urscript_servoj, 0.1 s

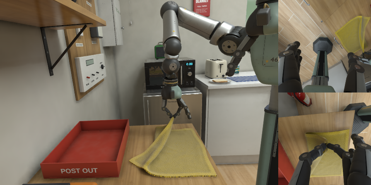R joints -24 126 2 133 -50 7 9, 359 -388 91, -1 -1 -100, -70 71 0, 0, tips 0 -4 145, 23 78 145, 0 14 146, -23 78 145. L joints 139 4 -114 92 -69 49 -95, 485 -16 336, 0 0 -100, 0 -100 0, 126, tips 0 76 145, 23 -74 147, 0 -74 147, -23 -74 147. Torso joints 773. Camera 970 87 414, -64 -73 -26, -74 67 -7
servoj([-0.4232, 2.1915, 0.0287, 2.3199, -0.8727, 0.1206, 0.1634]) # right
rq_move(255) # right
set_thumb([0.000, -0.004, 0.145]) # right
set_index([0.023, 0.078, 0.145]) # right
set_middle([0.000, 0.014, 0.146]) # right
set_ring([-0.023, 0.078, 0.145]) # right
servoj([2.4338, 0.0777, -1.9979, 1.5991, -1.2046, 0.8491, -1.6508]) # left
rq_move(0) # left
set_thumb([0.000, 0.076, 0.145]) # left
set_index([0.023, -0.074, 0.147]) # left
set_middle([0.000, -0.074, 0.147]) # left
set_ring([-0.023, -0.074, 0.147]) # left
set_torso([0.773])

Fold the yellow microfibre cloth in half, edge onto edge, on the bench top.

servoj([-0.5034, 2.1826, 0.0567, 2.3867, -0.8471, 0.0233, 0.2262]) # right
set_thumb([0.000, 0.025, 0.125]) # right
set_index([0.023, 0.079, 0.145]) # right
set_middle([0.000, -0.030, 0.116]) # right
set_ring([-0.023, 0.079, 0.145]) # right
